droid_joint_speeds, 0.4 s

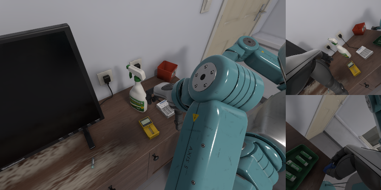R joints 123 -3 -97 106 -65 113 20, 382 -32 56, 0 0 -100, -4 -100 0, 13, tips 15 31 124, 21 58 125, 4 59 125. L joints 45 102 34 126 114 -101 43, 354 351 291, 0 0 -100, -100 0 0, 96, tips 15 12 123, 21 -106 124, 4 -106 125. Torso joints 129. Camera 200 532 610, 57 -39 -73, -56 -83 0

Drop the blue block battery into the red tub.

[0.58, 0.05, -0.32, -0.41, -0.27, -0.19, -1.52, 1.00, 0.000, 0.000, 0.000, 0.000, 0.000, 0.000, 0.000, 0.000, 0.000, 0.00, 0.00, 0.00, 0.00, 0.00, 0.00, 0.00, 0.00, 0.000, 0.000, 0.000, 0.000, 0.000, 0.000, 0.000, 0.000, 0.000, 0.001]
